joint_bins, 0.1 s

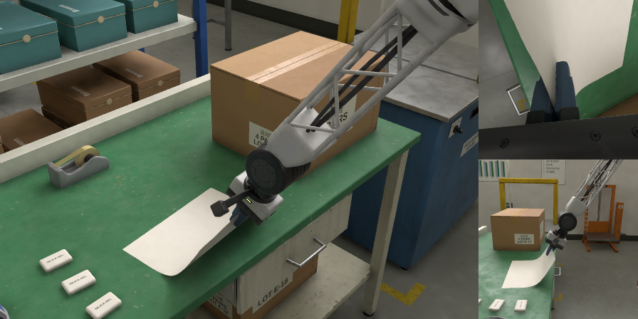R joints -6 11 8 125 1 7 90, 727 76 104, 46 5 -89, 88 9 46, 2. Camera 138 693 786, 58 -61 -54, -72 -69 0

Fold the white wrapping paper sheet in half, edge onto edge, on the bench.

128 135 124 118 129 160 127 0
